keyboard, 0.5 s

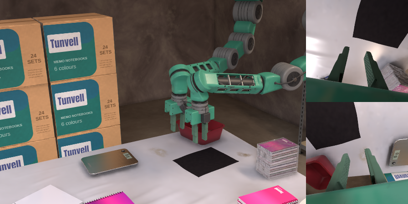R 80 638 1533, -6 99 9, -84 0 -54, 36. L 162 639 1406, 1 100 0, 84 0 54, 36. Base. Camera 790, -1 32 95, 100 4 0

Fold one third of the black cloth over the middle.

R> f30 L> f31
